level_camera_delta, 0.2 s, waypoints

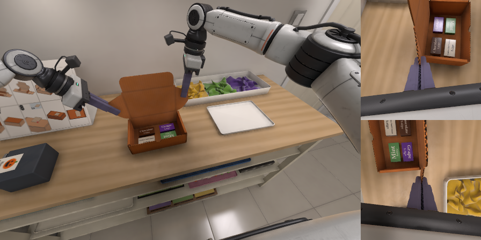R 14 314 470, -17 99 0, -4 -1 100, 2. L -258 345 395, 49 82 29, 50 1 -87, 2. Base. Camera 1326, 0 71 71, 100 0 0

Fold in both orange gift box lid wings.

R497500489500533501498 L508501490499468500498
